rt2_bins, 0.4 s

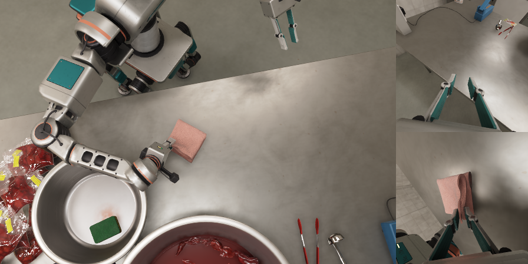R 523 -432 51, -8 58 -81, 10 -81 -58, 17. L 686 95 191, 63 -22 -74, -33 -94 0, 36. Camera 748 -588 1219, -14 21 -97, 83 55 0

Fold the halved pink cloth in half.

0 128 124 132 125 128 127 224 128 128 128 128 128 128 191
